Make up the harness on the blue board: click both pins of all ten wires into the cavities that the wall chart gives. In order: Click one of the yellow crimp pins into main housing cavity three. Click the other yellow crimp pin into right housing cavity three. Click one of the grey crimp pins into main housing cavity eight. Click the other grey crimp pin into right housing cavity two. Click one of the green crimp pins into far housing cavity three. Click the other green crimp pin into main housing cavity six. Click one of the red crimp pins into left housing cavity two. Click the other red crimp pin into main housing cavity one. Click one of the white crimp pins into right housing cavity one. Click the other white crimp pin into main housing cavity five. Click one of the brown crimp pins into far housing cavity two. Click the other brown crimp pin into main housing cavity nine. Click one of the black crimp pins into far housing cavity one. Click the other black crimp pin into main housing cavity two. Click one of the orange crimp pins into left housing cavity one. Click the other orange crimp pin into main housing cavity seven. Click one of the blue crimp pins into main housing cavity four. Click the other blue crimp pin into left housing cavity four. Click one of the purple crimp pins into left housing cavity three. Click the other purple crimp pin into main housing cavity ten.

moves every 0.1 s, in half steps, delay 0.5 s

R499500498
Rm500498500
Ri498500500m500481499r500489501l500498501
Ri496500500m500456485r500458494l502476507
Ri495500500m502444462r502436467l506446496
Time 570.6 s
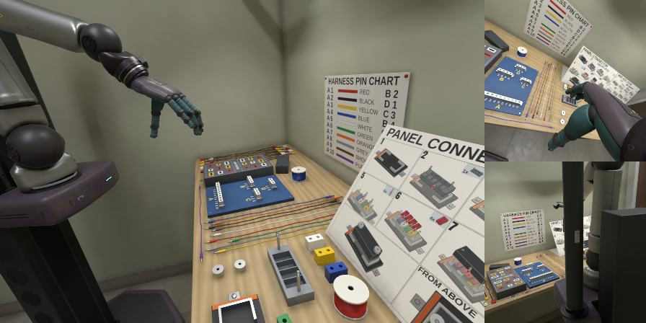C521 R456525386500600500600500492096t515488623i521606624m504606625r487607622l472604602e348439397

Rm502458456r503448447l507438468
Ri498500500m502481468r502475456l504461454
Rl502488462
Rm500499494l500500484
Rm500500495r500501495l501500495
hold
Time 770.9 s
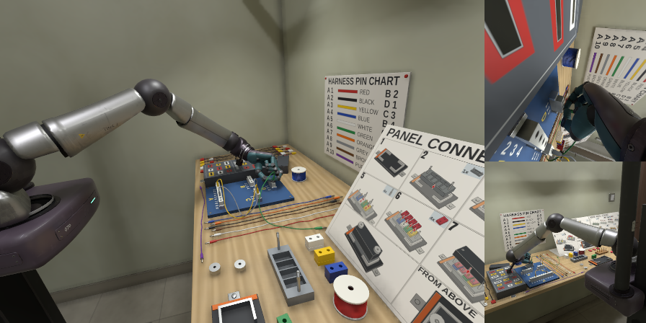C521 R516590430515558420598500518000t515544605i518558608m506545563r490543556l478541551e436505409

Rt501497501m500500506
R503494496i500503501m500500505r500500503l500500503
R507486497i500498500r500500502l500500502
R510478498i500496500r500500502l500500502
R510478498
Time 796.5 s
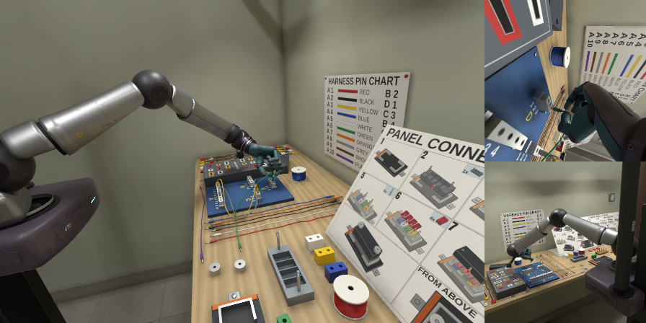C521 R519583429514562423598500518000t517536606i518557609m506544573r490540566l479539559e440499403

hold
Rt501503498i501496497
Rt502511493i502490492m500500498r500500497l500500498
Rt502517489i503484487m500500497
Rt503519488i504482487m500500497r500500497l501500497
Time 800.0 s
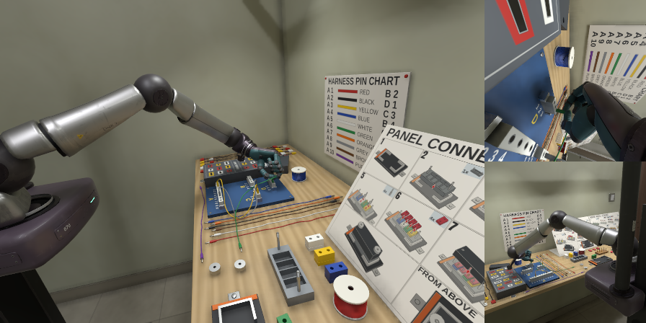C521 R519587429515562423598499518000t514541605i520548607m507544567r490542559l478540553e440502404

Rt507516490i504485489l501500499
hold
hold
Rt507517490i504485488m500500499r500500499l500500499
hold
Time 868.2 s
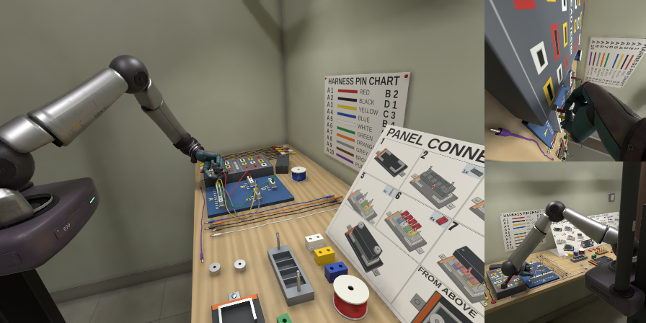C521 R467587441515562423598499518000t512543603i519551608m506545566r490542558l479541553e424488413

R496488500t508512493i504485488m500500501r499500500
R495486503t506503498i501496495m500498503r500499502l501498502
R493482512t504493502i499508499m500500506r500498507l501498505
R491474524t503489503i498512500m500500509r500498508
R491450533t503488503i499512500m500500507
R492422535t501495500i499504501m500500505r500500504l500500502e487476495
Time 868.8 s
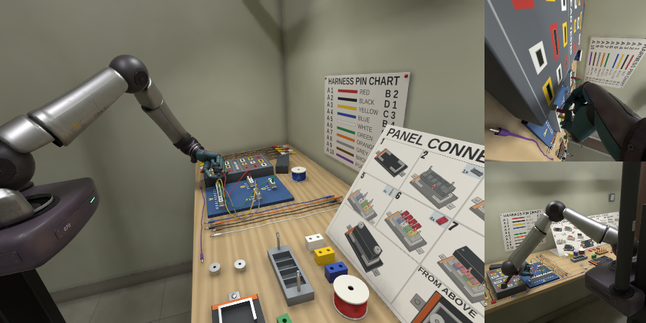C521 R467587441514562423598500518000t512543604i519551608m506545564r490542557l478541552e424488413

R495412509497498508500t500490499i499510500l500500502
R502420471491492522500t498484502i497519505
R507442435487486533500t497481511i498522513l500500502
R511462415486482540500t497482514
R509480407489480543500t497488510i500508507
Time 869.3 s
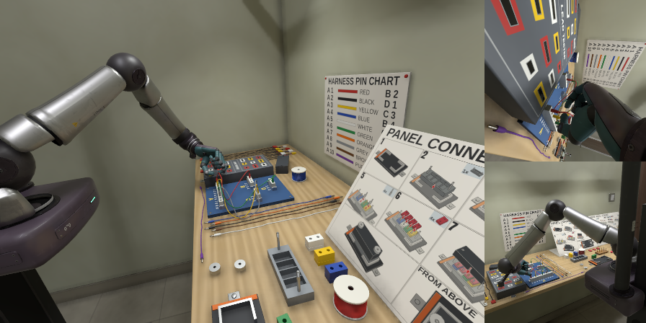C521 R465581445515562423598500518006t518532607i518562607m506543573r490540565l479539557e422486414

R509492407492480544500t500494504e529450411
R507500408496478544500e528456409
R508504410500478542500t500499500e525460408
R507506412503476543500t501500500e520462406
R508506414506476541500
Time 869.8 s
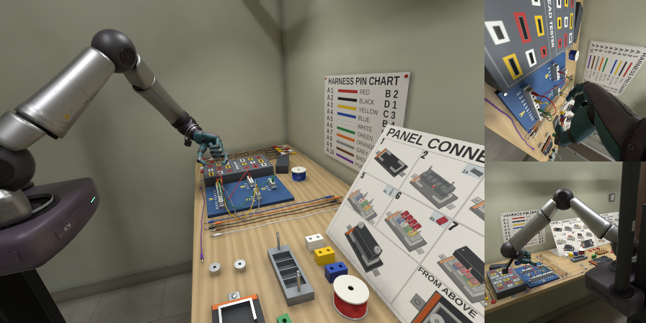C521 R466568437510558419595519525040t515510619i515585620m506544574r490540566l478539559e423475404

R507506417508474540500
R508506419512474539500
R507506421514474538500
R506506424516474539500
R506506424520474537500
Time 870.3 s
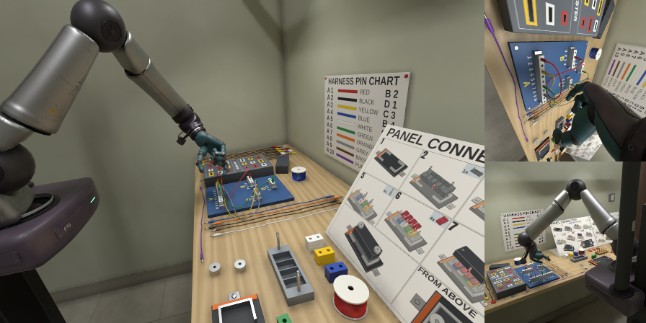C521 R468568418505559419579547539044t515506621i515587621m506544574r490540566l478539559e428465385

R507506426522474536500e508496395
R506506429523474534500e509504392
R508506432524474533500
R506510433526474532500
R505514436528474531500
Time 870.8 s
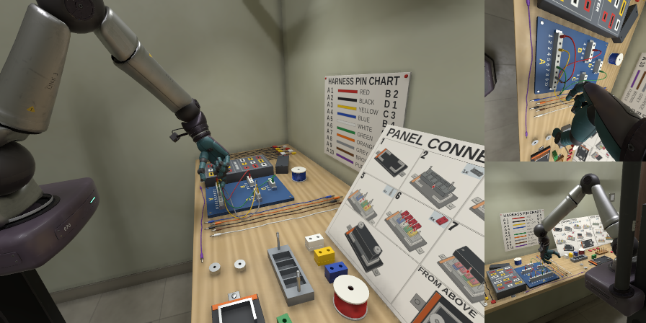C521 R470570402502566425554562557044t516506621i515587621m506544574r490540566l478539559e429459365

R504520438529474528500
R504524443531474527500
R505530449533474527500
R505536454534476526500
R504540456534476526500
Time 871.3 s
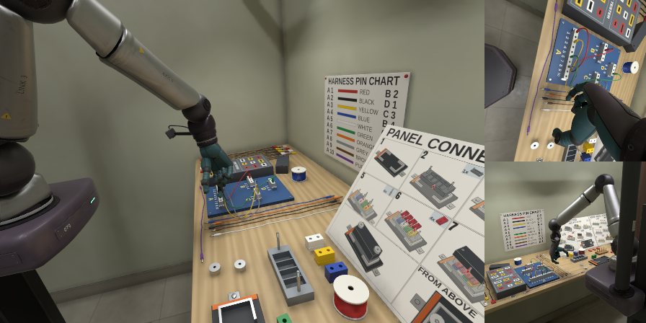C521 R471573389498578437526561575044t516506621i515587621m506544574r490540566l478539559e431459343

R503542459536478525500e520600398
R502546462535478523500e515604406
R502550462534480519500e511608415
R502542468527486514500e507586439
R499528479
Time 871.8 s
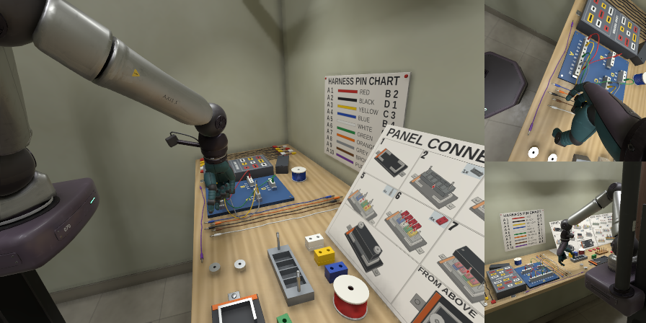C521 R472579378491589455500545589044t516506621i515587621m506544574r490540566l478539559e435470321

hold
R499502498503498501500
hold
R500498500
hold
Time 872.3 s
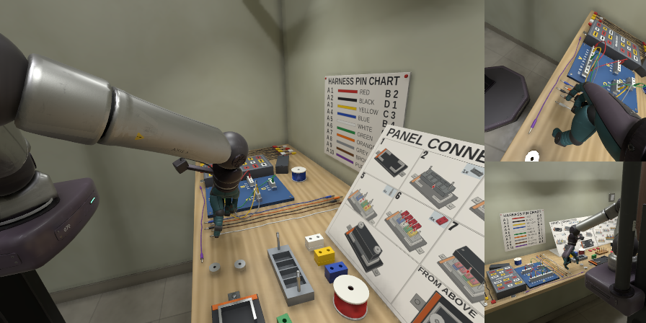C521 R473589371482595475482522596044t516506621i515587621m506544574r490540566l478539559e438490302

hold
hold
R498500501
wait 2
R497514499500502500500
R495528498
R496536497
R496534497500498500500t500501498i500500499
R502524495500490500500
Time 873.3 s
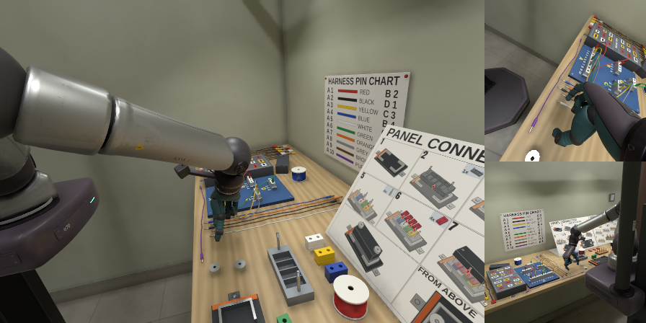C521 R473590371482595476481520596044t516506621i515587621m506544574r490540566l478539559e438493300

R505514491500482500500t499503495i499497495
R506510490500474500500t500504500i500496500
R507514488502470499500t500511499i500488499m500500497r500500497l501500498
R506516488505470502500t501518497i502482497
R505522487508472503500t501519495i502480495m500500497r500500497l501500497
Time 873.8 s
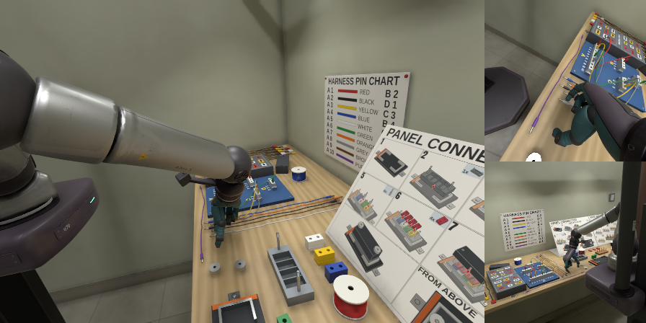C521 R472595371481595476482520596043t516507620i515587621m506544574r490540566l478539559e439496301

R503522492512480506500t501517495i502484495m500500497r500500497l501500497
R499516498513488505500t501508497i501494498m500500497r500500497
R496514502514496507500t500488494i499514493m500499503r500500502l500500503
R496512502514498507500t500492494i499507494r500501503
R495512504514500507500t500487494i499515494m500500505r500501503
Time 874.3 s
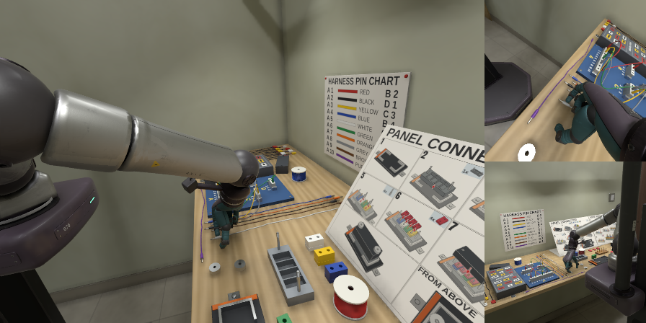C521 R474597369485596475466518592027t516518617i516576617m506544572r490540564l479539558e442500302

R496508506512500506500t500495495i499506497r500500502
R495506509511500504500t500498498i499504500
R495504509509500505500t500507500i501493501m500500499r500499500l500500499
R494504510t500514498i502485499m500500497r500500497l500500497
R494504510t501520495i503481495
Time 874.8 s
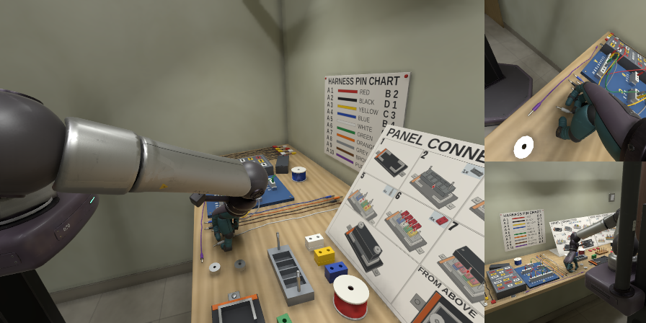C521 R474601369483597483457508590017t517524609i517570607m506543572r490540564l479539558e443508300

R494504510t501517495i502486495m500500497r500500497
R495502509t501510498i501492498m500500497r500500497l501501498
R495500509t500506499m500500497l501501498
R495500509t500507498i501494499m500500497r500500497l501501498
R495500509t500507497i501492497m500500497r500500497l500500498
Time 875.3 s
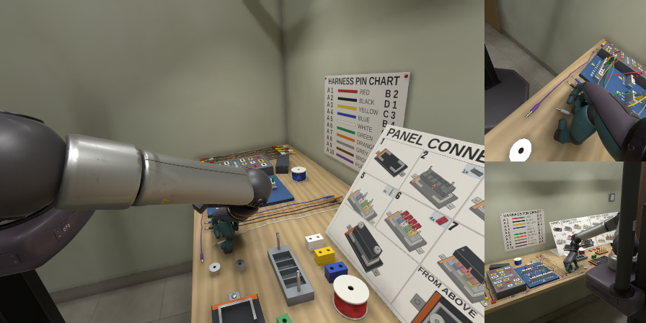C521 R474601370480597490457501590016t518525605i517568605m506543573r490540565l479539558e442512298

R494500510t501511495i502488495m500500497l500500498
R494500512t501512494i502487494m500500497r500501497l500500498
R494502512t501513494i502487494m500500497l500501498
R494502510t501514493i501486492m500501498
R495504509r499501499
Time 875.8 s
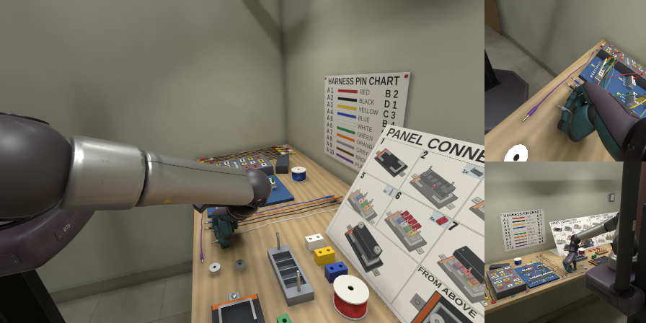C521 R473602372480597490457500590000t519539603i519557604m506543568r490540560l479540555e443512299

hold
hold
Rm500501499r500502499
hold
hold
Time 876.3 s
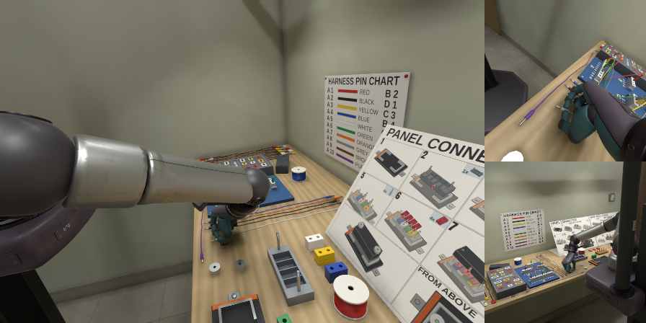C521 R473602374480597491457500590000t518539604i520556606m506544564r490541557l478541551e443512300

hold
R497498504e499504498
R496490502
R496482502
R498474501t502512494l500501500
R498466501t501507497i502490494l500501499
R499464498t501504499i501494496m500500499
R497474499i500494495
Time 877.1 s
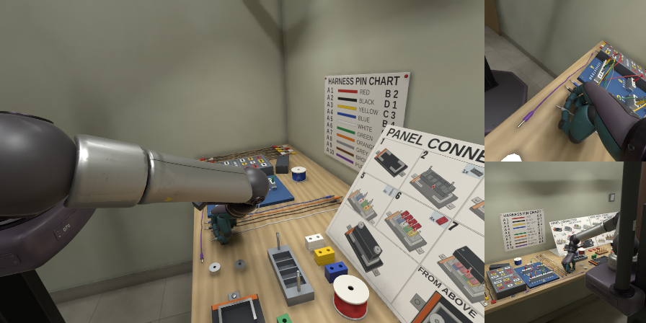C521 R472602374480597491457499590000t518539604i519556606m506545563r490543556l478541551e444512300

hold
R498494501m500500501
hold
hold
hold
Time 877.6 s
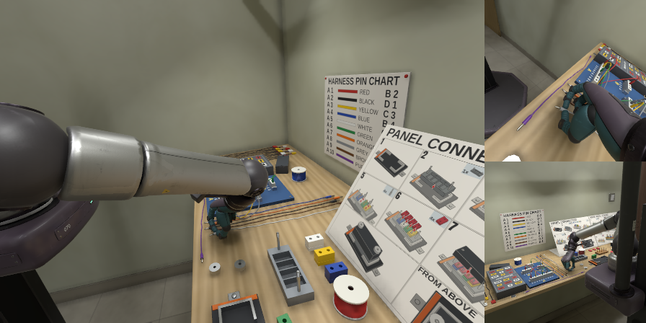C521 R472597375480597491457500590000t518539605i523555607m506545562r490543555l478542550e443509299

R498454496494510496500
R499408494487520495500
R501372484480530492500e451386495
R500364478475536490500e440378500
R503364470474538488500t501506497i501492494l500500501
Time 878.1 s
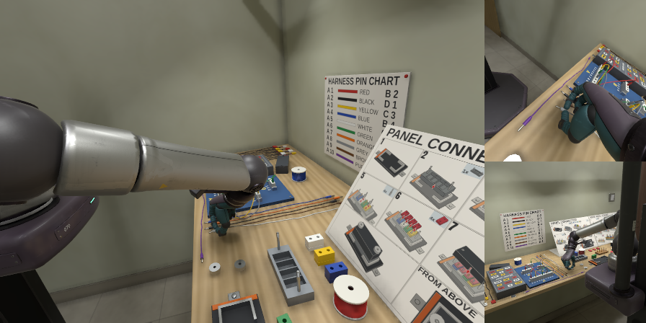C521 R472595374480597491457500590000t518539605i520556606m506545563r490543555l478542550e442508299

R502364466473540486500t501508496i501490493
R492370464473540486500t501510495i502489492
R478376468473540486500t502512494i503487491
R464392484474538483500t502513492i502486489
R461412507474538482500t502514492
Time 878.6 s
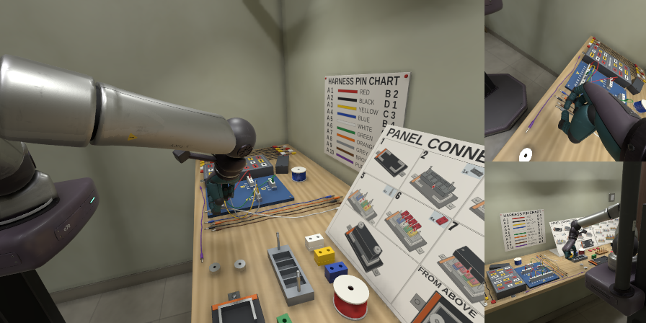C521 R473575371482597483473512596000t518539605i520556606m506545563r490543555l478542550e435492298

R487442542475538481500t503515492i504484489
R523468571474538479500e495442591
R549484590476538478500
R561492595477536475500t502512495i503487491l501500499
R562492594478536473500t502512494i503487490
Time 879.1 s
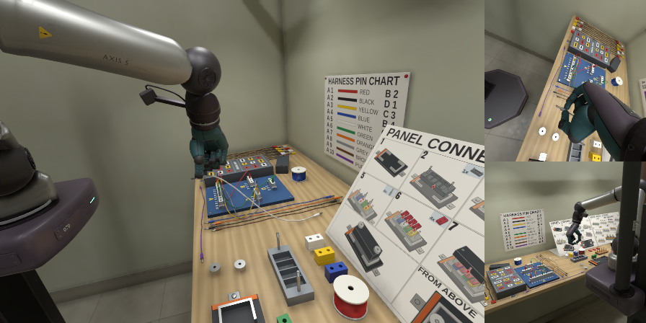C521 R470549365486594469503531595000t518539605i519556606m506545563r490543556l478542551e416466302

R560492593477536471500t502514493i504485489l501500500
R559492592478534468500t502515491i504484487
R558494590478534468500
R557494588479532466500
R555498584479532466500
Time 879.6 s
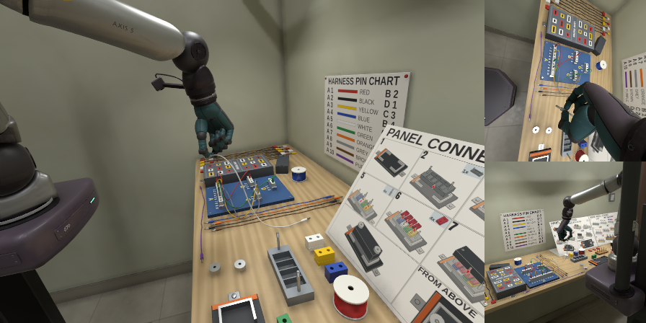C521 R476543380490589456533545583000t518539606i519556607m506545563r490543556l478542551e413453321

R554510581481530465500e545530600
R549526574480530463500e548538601
R542546564480528463500
R534562553479528461500
R526576541481526460500
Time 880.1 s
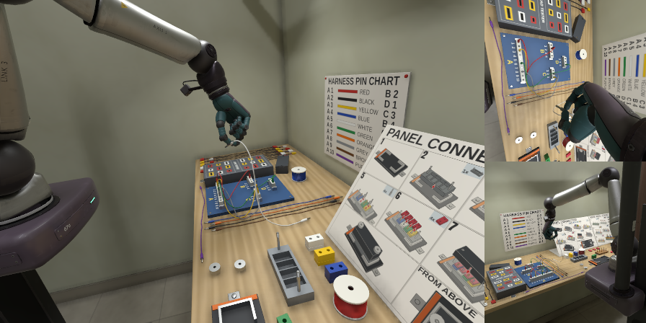C521 R488542396495584446559546566000t518539606i519556607m506545563r490543556l478542551e421452343

R522582532480526458500
R516586524480524458500
R511588519482522458500
R506588513481520456500e520578594
R504586509482518458500
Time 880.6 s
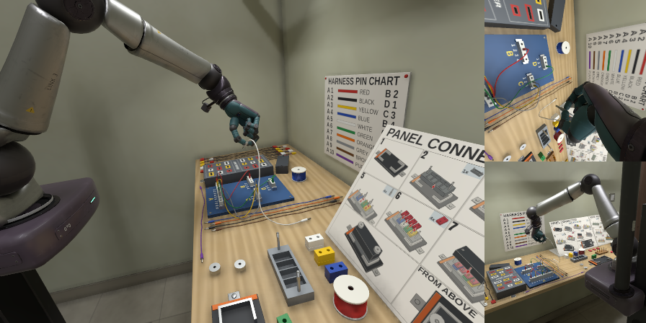C521 R498548411502576435582536545000t518539606i519556607m506545563r490543556l478542551e430459364

R502586504486514467500
R501584502492508477500
R499570498496504486500t502513494i504485488
R499552498t501508497i503488491m500500499
R499528498t501504499i502492494
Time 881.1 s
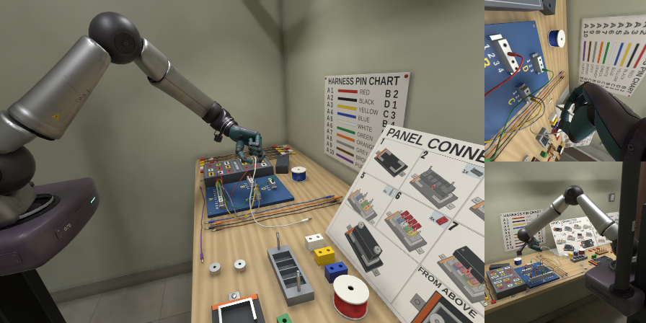C521 R502566417511563424596512524000t518539605i519556607m506545563r490543556l478542551e435472385

hold
hold
Rt500505498m500500501
hold
hold
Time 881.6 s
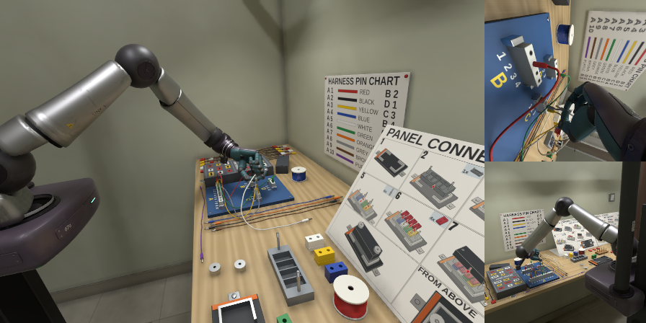C521 R502581417515558420598500518000t518539606i519555607m506545562r490543556l478542551e438485396

hold
hold
R498498496
hold
hold
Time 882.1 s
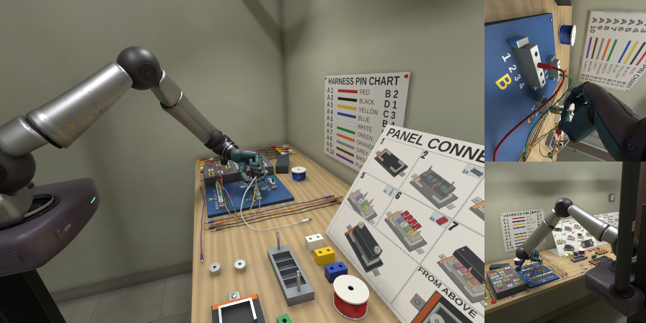C521 R502582417515558420598500518000t518539606i520555607m506545563r490543556l478542551e438487397

hold
hold
hold
hold
hold
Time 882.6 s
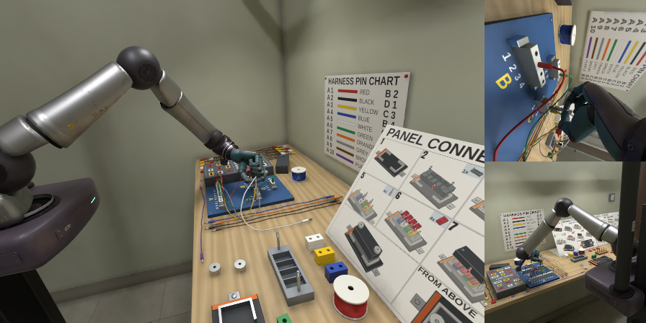C521 R502582417515558420598500518000t518539606i520555607m506545563r490543556l478542551e438486397

hold
hold
hold
hold
hold
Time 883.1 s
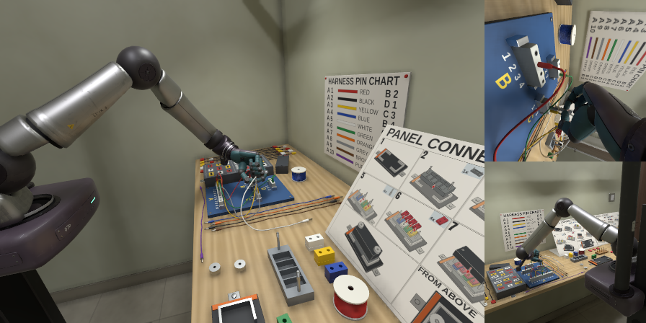C521 R502582417515558420598500518000t518539606i520555607m506545563r490543556l478542551e438486397

hold
hold
hold
hold
hold
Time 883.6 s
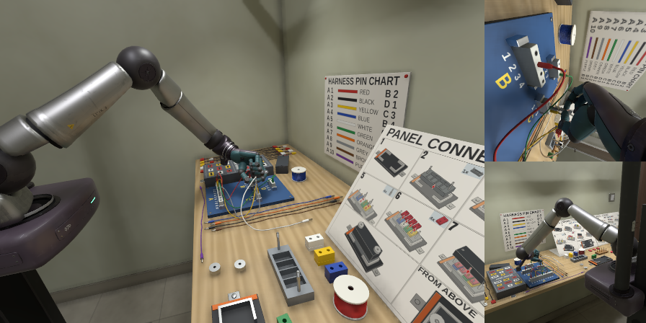C521 R502582417515558420598500518000t518539606i520555607m506545563r490543556l478542551e438486397

hold
hold
hold
hold
hold
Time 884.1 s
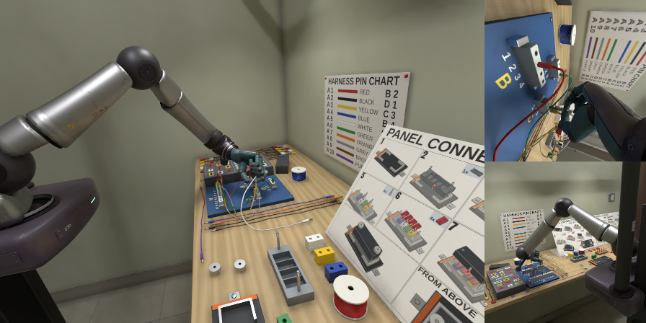C521 R502582417515558420598500518000t518539606i520555607m506545563r490543556l478542551e438486397

hold
hold
hold
hold
hold
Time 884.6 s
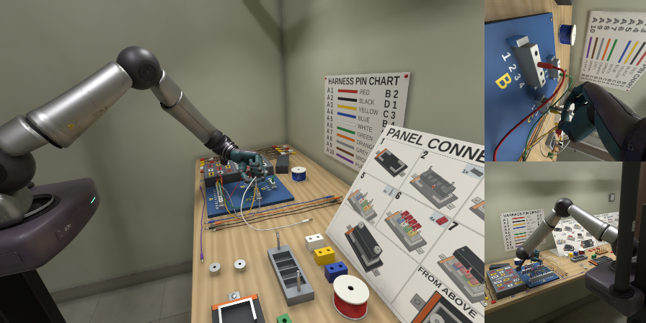C521 R502582417515558420598500518000t518539606i520555607m506545563r490543556l478542551e438486397

hold
hold
hold
hold
hold
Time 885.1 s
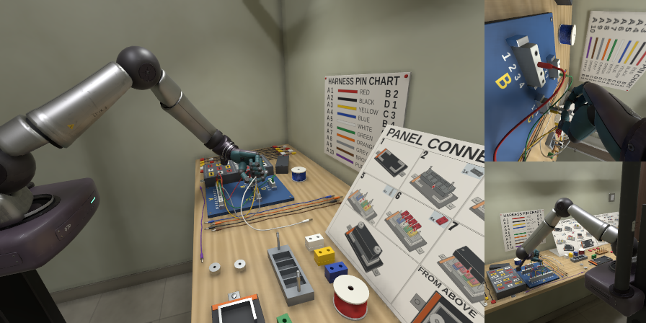C521 R502582417515558420598500518000t518539606i520555607m506545563r490543556l478542551e438486397

hold
R499500498
R499508498
R499516498
R500520500
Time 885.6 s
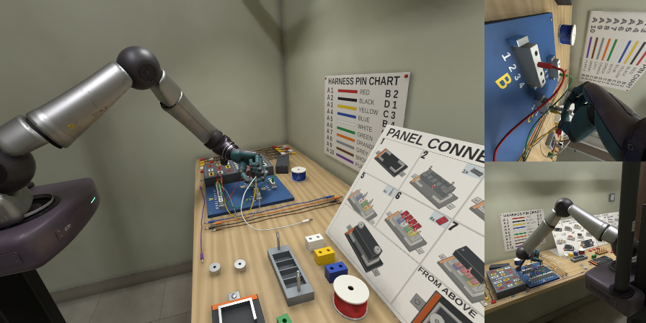C521 R502582417515558420598500518000t518539606i520555607m506545563r490543556l478542551e438486397

R498518501
R496512502
R495508503t500508496i500494497
R493504503
R492504506t501510495i501492496
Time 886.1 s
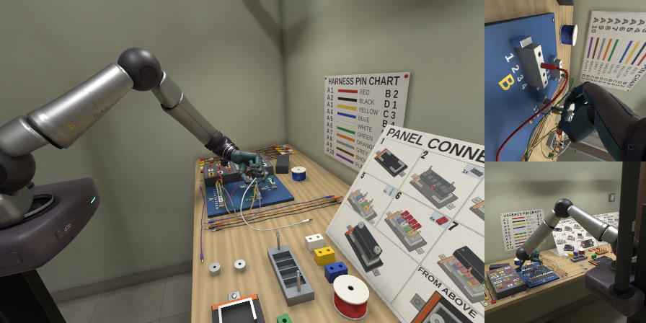C521 R503584417515558420598500518000t518539606i520555607m506545563r490543556l478542551e438487397

Rt502511493i502490494
Rt502513492i502488493
Rt503515491i503486492
Rt503516490i503484490
Rt503515491i501485491
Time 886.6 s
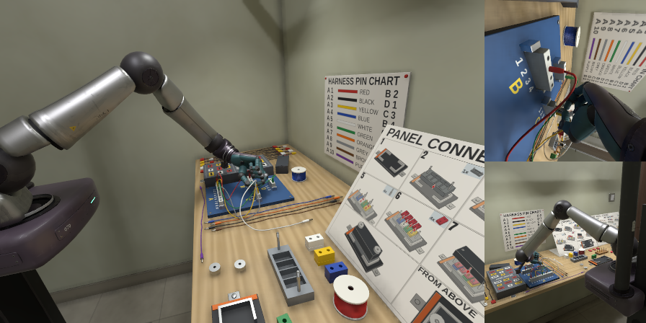C521 R502586418515558420598500518000t517539606i519556607m506545563r490543556l478542551e438489399

Rt503513492i502487492
Rt503515490i503485490
Rt502511494i502489493m500500499
R498498501t502510495i502490494
R497498508t502509495
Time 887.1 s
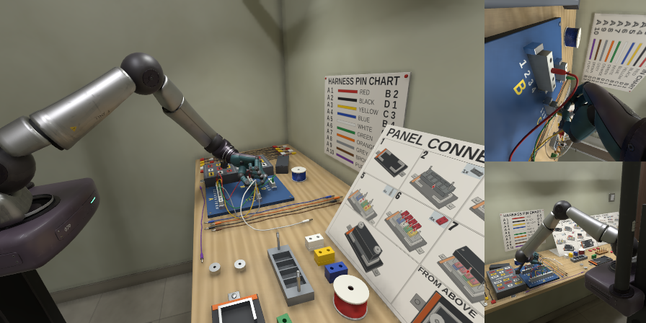C521 R502586419515558420598500518000t517540606i519556608m506545563r490543556l478542551e438490399

R494498512t502511494i501488493
R491498513t502513492i500486491m500500501
R491500509t503515491i501485490e504508503
R494500505t503511494i503488493
Rt503511493i502488492
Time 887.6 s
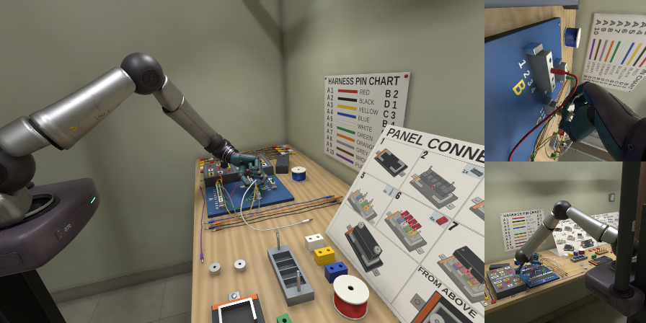C521 R502586419515558420598500518000t517540606i521556609m506545562r490543556l478542551e438490399

R494502501t503513491i503486491
R496502495t503515490i503485490
R497502495t503517489i504483488
R500502496t503518488i504481487
R499504498
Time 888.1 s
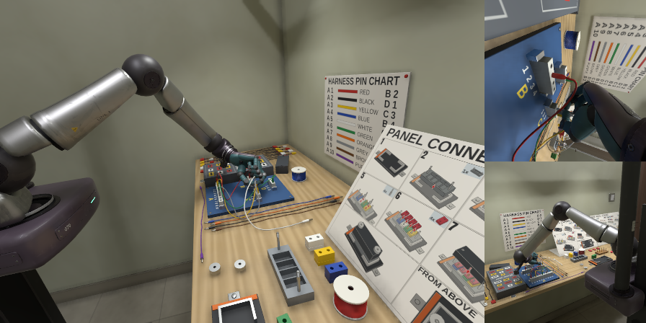C521 R501586421515558420598500518000t516540607i518556609m506545563r490543556l478542551e438490400

hold
R496504502i504481486
hold
R493504499
hold
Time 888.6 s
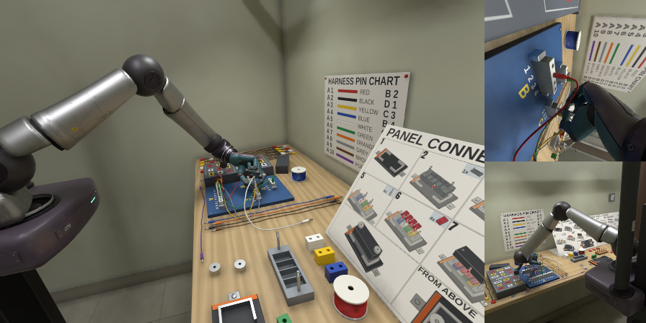C521 R501587421515558420598499518000t516541606i518556609m506545563r490543556l478542551e438491400

R495504498
hold
hold
R494502501
R491502500
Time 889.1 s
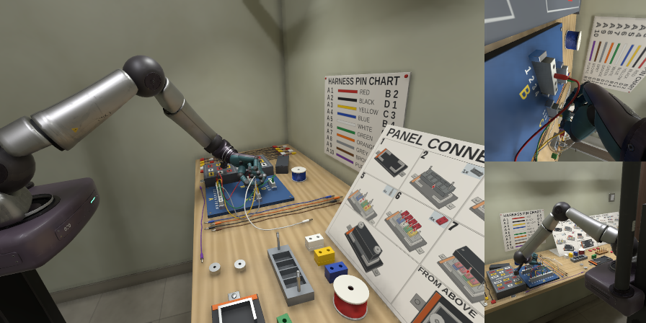C521 R501587421515557420598499518000t515541606i519557609m506545563r490543556l478542551e439491400

R492502502
R490502502
R492504502
R493504503
R495506503
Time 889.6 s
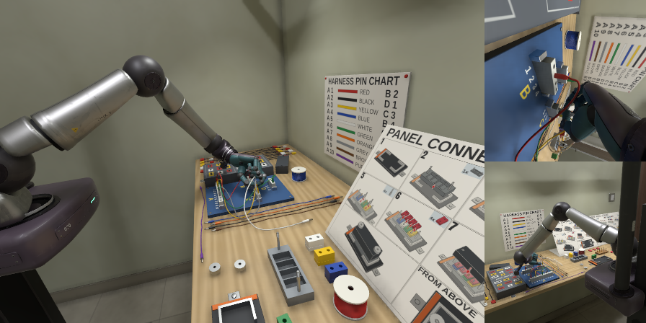C521 R501587421515558420598499518000t516541606i519557609m506545563r490543556l478542551e438491400

R494506501
R495508498
R492508497
hold
R491508500
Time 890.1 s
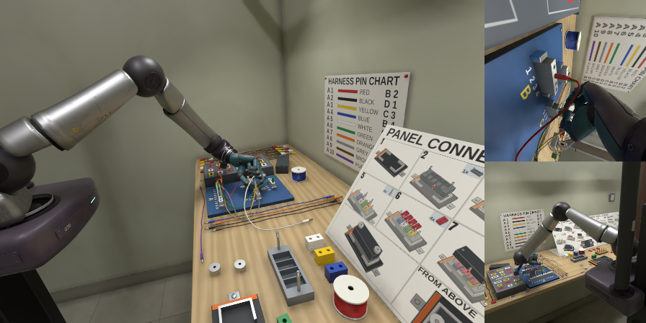C521 R501587421515557420598499518000t516541606i518557610m506545563r490543556l478542551e438491400

hold
R491510500
hold
hold
Rt505516489i505480485
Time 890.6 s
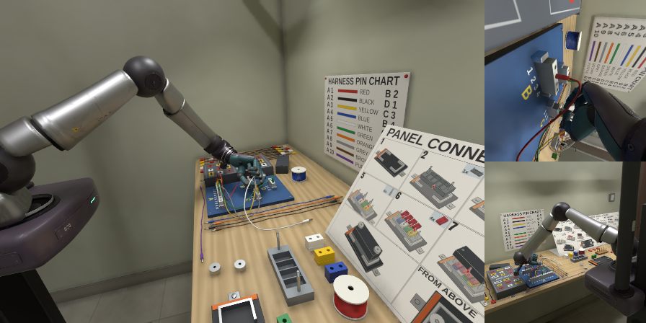C521 R501587421515557420598499518000t515541606i518557609m506545563r490543556l478542551e438491400

hold
hold
hold
R493502499t502508495i502489493
R493498499t499500500i500499500
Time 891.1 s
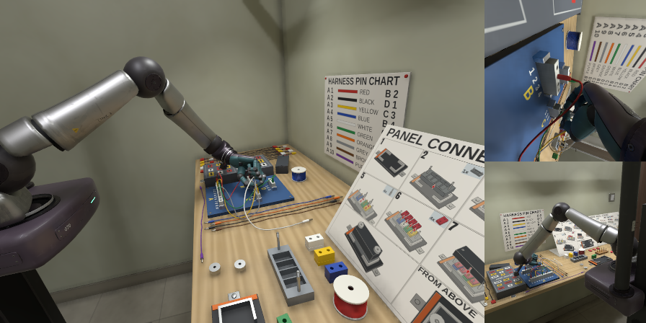C521 R501588421516557420598499518000t515542606i518557610m506545563r490543556l478542551e438492401

R498490496504500503500t500498500i500502500
R504480494505500502500t500495500i500504500
R512472488507500501500t501492500i500505498m500499503r500499502l500499501
R514470487507500501500i499503498m500499506r500496504l501497503
R511478490t501496500i500500499r500499505l500498504
Rt501498500m500500506r500499503l501498506
